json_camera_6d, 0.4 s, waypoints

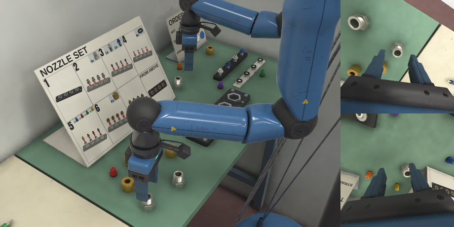R 66 -178 1396, 0 79 62, -6 62 -79, 52. L -56 178 969, -1 79 62, -33 58 -74, 52. Base. Camera 812, 1 -79 -62
{"right": {"position": [0.066, -0.178, 1.396], "rotation": [0.998, 0.035, -0.048, -0.059, 0.616, -0.786], "gripper": 0.052}, "left": {"position": [-0.056, 0.178, 0.969], "rotation": [0.943, 0.211, -0.257, -0.332, 0.580, -0.744], "gripper": 0.052}, "base": [0.000, 0.000, 0.000]}

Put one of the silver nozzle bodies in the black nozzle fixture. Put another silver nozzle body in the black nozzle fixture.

{"right": {"position": [0.027, -0.150, 1.389], "rotation": [0.984, -0.110, 0.142, 0.180, 0.609, -0.773], "gripper": 0.052}, "left": {"position": [-0.056, 0.178, 0.969], "rotation": [0.943, 0.210, -0.257, -0.332, 0.581, -0.743], "gripper": 0.052}, "base": [0.000, 0.000, 0.000]}
